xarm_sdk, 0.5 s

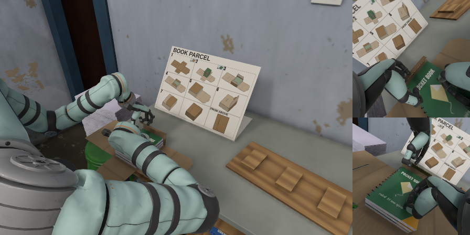R 390 68 853, -4 31 -95, 99 17 1, 0, tips 17 32 86, 17 42 87, 6 38 52. L 452 119 897, -17 -15 -97, -99 1 17, 25, tips 13 -13 90, 13 -64 92, 5 -37 62. Base. Camera 73 -474 1433, 56 60 -58, 73 -68 0
right.set_servo_cartesian([390.2, 67.8, 853.1, 179.5, -18.1, 99.8])
right.set_gripper_position(0)
right.move_thumb(16.6, 31.7, 85.9)
right.move_index(16.9, 41.5, 86.9)
right.move_middle(5.5, 37.8, 52.3)
left.set_servo_cartesian([451.9, 119.4, 896.7, 170.2, -8.6, -89.4])
left.set_gripper_position(261)
left.move_thumb(13.2, -13.2, 90.2)
left.move_index(13.3, -64.5, 91.5)
left.move_middle(5.2, -36.6, 62.0)
base.move(0.0, 0.0, 0.0)

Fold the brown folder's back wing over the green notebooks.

right.set_servo_cartesian([391.1, 67.6, 838.2, 180.0, -17.9, 99.5])
right.set_gripper_position(2)
right.move_thumb(15.6, 38.3, 86.1)
right.move_index(17.3, 38.1, 86.9)
left.set_servo_cartesian([436.3, 122.5, 872.6, 190.6, -14.1, -94.6])
left.set_gripper_position(258)
left.move_thumb(13.2, -13.1, 90.2)
left.move_index(12.4, -64.4, 91.4)
left.move_middle(5.2, -36.2, 61.9)
base.move(-0.1, 0.2, 0.0)
